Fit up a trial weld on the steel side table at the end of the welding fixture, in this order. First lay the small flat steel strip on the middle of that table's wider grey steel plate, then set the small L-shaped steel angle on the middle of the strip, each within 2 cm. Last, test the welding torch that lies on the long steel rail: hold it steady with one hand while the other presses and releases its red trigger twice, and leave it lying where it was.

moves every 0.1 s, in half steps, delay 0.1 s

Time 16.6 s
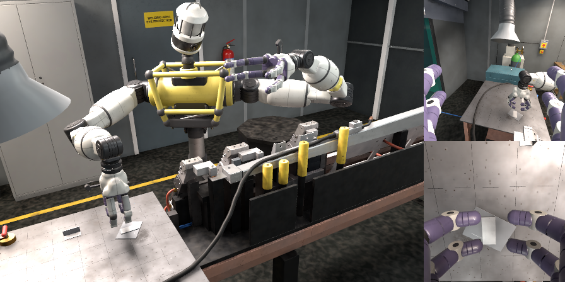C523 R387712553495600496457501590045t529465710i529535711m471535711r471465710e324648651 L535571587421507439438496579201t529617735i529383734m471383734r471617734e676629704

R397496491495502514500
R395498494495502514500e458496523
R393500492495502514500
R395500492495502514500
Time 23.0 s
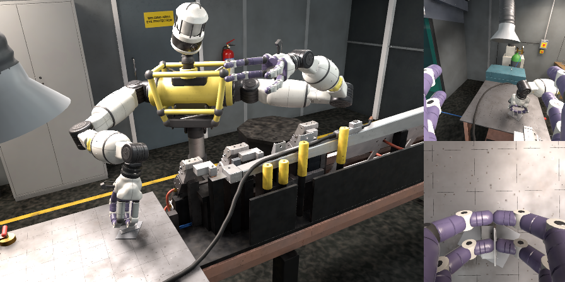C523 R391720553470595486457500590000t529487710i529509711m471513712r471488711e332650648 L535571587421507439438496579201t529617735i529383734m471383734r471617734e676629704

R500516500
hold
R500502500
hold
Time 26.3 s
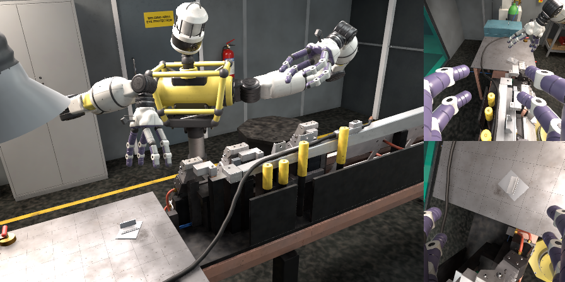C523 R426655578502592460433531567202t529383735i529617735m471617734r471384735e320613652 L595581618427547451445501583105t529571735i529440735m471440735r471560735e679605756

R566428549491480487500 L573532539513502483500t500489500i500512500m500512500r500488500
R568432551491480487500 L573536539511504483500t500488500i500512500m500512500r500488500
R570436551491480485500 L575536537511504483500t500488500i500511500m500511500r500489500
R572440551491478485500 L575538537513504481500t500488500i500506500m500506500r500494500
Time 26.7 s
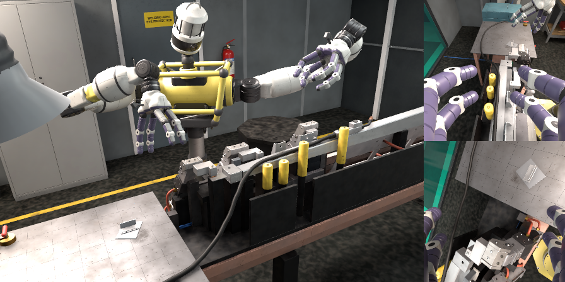C523 R441639588516587454427542554202t529383735i529617735m471617734r471384735e321609652 L611588627431557455447502585075t529556735i529455735m471455735r471545735e678603763

R572444553489478485500 L571538537513502481500t500487500i500503500m500503500r500497500e493482517
R574448555489478483500 L571540537513502483500t500497499i500505499m500505499r500495499e491482521
R576452557489476483500 L571542539511504483500t500492497i500515496m500515496r500485496e493486517
R576456555489476483500 L571542535511504483500t500496499i500503499m500503499r500497499e495490512
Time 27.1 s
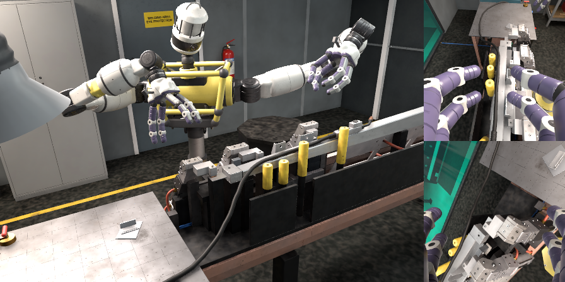C523 R457627600532580450425554539202t529383735i529617735m471617734r471384735e323607651 L627596635436566461449502586057t529545734i529462734m471462734r471538734e676601768

R580458556489474483500 L571544535511502483500t500491499i500507498m500507498r500494498e493488517
R580464558487474483500 L571546537511502483500t500502502i500494502m500494502r500507502
R583468560487474481500 L569546537511504483500t500501501i500493502m500493502r500507502
R585474560487474481500 L569548535513502483500t500502501
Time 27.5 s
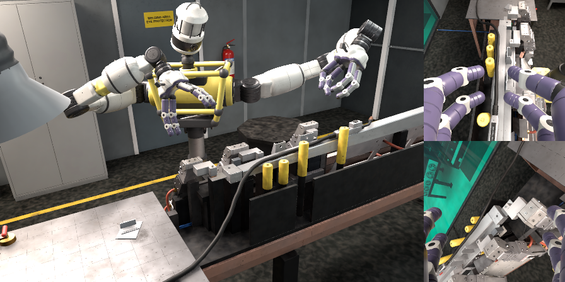C523 R475618612549571449426565519202t529383735i529617735m471617734r471384735e327608649 L642606643442574466451502587047t529539734i529466733m471466733r471534733e675600773

R582480558487474481500 L567548533513502483500
R585484560487472481500 L567548535511502483500
R587488562486472479500 L567548535509502483500
R587494560486472479500 L569552535511502483500
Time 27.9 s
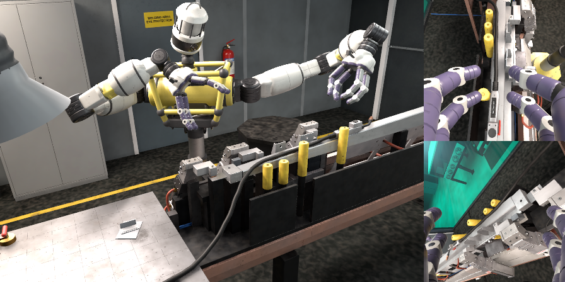C523 R494613625566559453433574499202t529383735i529617735m471617734r471384735e333613646 L657616651449581472453501588053t529540734i529461735m471461735r471539735e674600776

R585498560487474481500 L567550533511502483500e493486513
R587504562484472479500 L567552533511502483500
R587508560484472479500 L562550532509502483500
R582512556487474481500 L556546530509502485500
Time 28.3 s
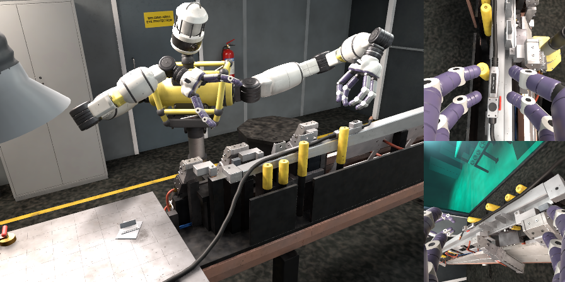C523 R513612638580545461445580479202t529383735i529617735m471617734r471384735e342622642 L671627658456587477456501590053t529540734i529461735m471461735r471539735e672598780

R578514553487476481500 L552542526509502485500
R570516549489478483500e538562495 L546538525507502487500
R557514540491482485500 L539534519505500490500
R544510531493484488500 L533526516505500492500
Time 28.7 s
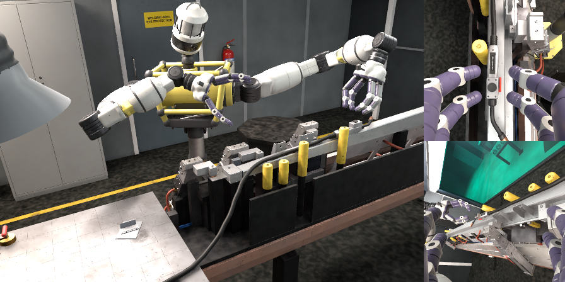C523 R530614649590533471458583463202t529383735i529617735m471617734r471384735e351634640 L682635664462591482457500590053t529540734i529461735m471461735r471539735e672598782

R532508522495488490500 L525520512505500492500
R517506511 L513512507
hold
R500500500 L500500500
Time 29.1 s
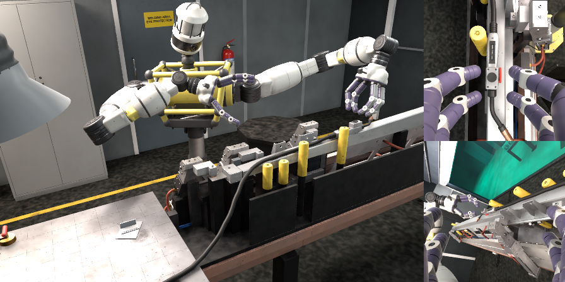C523 R536616653593527476464584458202t529383735i529617735m471617734r471384735e355641640 L686639666465592484457500590053t529540734i529461735m471461735r471539735e671598782

hold
hold
R500500500
L504510500t500498499i500503499m500503499r500497499
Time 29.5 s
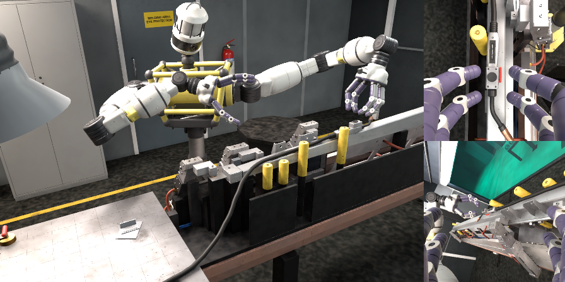C523 R536616653593527476465584458202t529383735i529617735m471617734r471384735e355642640 L686639666466593484457500590053t529540734i529461735m471461735r471539735e671598783

L512528497t500495499i500507498m500507498r500493498
L514548495t500499500i500503500m500503500r500497500
L510562497t500496499i500506499m500506499r500494499
L504564500t500501501i500497501m500497501r500503501
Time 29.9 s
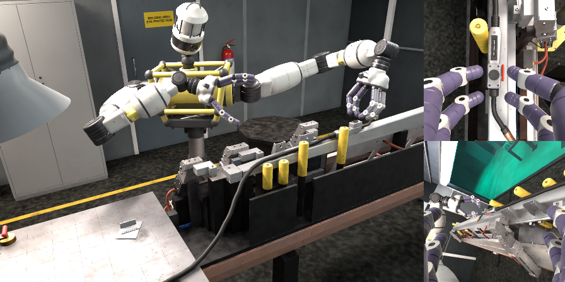C523 R536616653593527476465584458202t529383735i529617735m471617734r471384735e355642640 L688646665466593484457499590046t529537734i529465734m471465734r471535734e672599783

L502556502498500498500
L500542500498500498500
L500530500t500501500
L500518500
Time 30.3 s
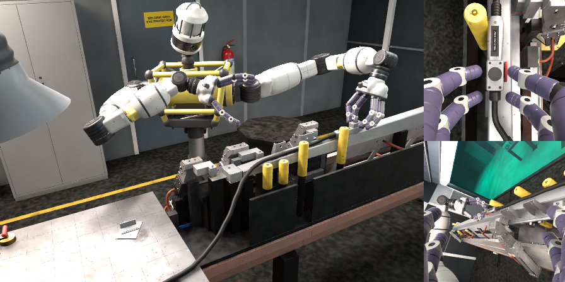C523 R536616653593527476465584458202t529383735i529617735m471617734r471384735e355642640 L689657665466593484458500591049t529537735i529463734m471463734r471537734e671602785

hold
hold
hold
Lt500495500i500504500m500504500r500496500
